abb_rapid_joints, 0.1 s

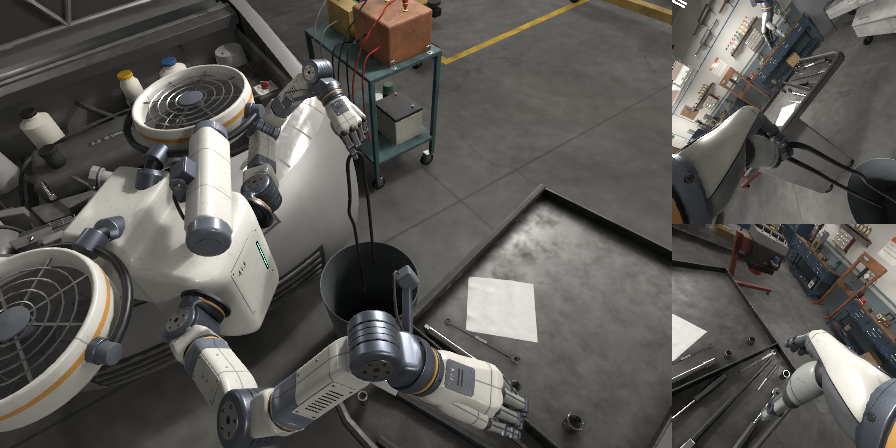R joints 111 34 -60 59 -110 93 -157, 572 -217 1119, 10 10 -99, 100 0 10, 96, tips 15 -12 123, 21 106 124, 4 106 125, -13 107 122, -28 104 102. L joints 99 114 -54 110 138 -87 -41, 260 341 1048, 30 -14 -94, -58 76 -29, 0, tips 15 -42 124, 17 -52 125, 6 -45 63, -10 -43 56, -22 -42 51. Torso joints 428. Camera 512 -434 1744, -26 59 -76, 96 26 -12
T_ROB_R: MoveAbsJ [110.8,33.9,-60.1,59.4,-110.1,93.5,-156.8], vmax, fine, tool0;
T_ROB_R: g_MoveTo 96.0;
T_ROB_R: Set_thumb [14.9,-11.9,123.1];
T_ROB_R: Set_index [21.1,105.6,124.2];
T_ROB_R: Set_middle [3.9,106.2,125.3];
T_ROB_R: Set_ring [-12.6,106.7,121.6];
T_ROB_R: Set_little [-28.2,104.4,102.2];
T_ROB_L: MoveAbsJ [98.9,114.2,-54.1,110.3,138.2,-87.1,-40.9], vmax, fine, tool0;
T_ROB_L: g_MoveTo 0.0;
T_ROB_L: Set_thumb [15.5,-42.4,124.4];
T_ROB_L: Set_index [16.6,-52.1,125.5];
T_ROB_L: Set_middle [6.3,-44.8,63.1];
T_ROB_L: Set_ring [-10.1,-42.9,55.9];
T_ROB_L: Set_little [-22.0,-41.9,50.5];
Set_torso [427.8];

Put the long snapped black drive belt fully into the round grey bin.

T_ROB_L: MoveAbsJ [95.2,116.4,-62.2,114.8,134.6,-84.5,-44.2], vmax, fine, tool0;
T_ROB_L: g_MoveTo 0.2;
T_ROB_L: Set_thumb [21.5,-85.6,96.8];
T_ROB_L: Set_index [27.1,-8.3,95.4];
T_ROB_L: Set_middle [6.3,-44.8,63.0];
T_ROB_L: Set_ring [-10.7,-42.4,55.8];
T_ROB_L: Set_little [-21.5,-41.9,50.5];
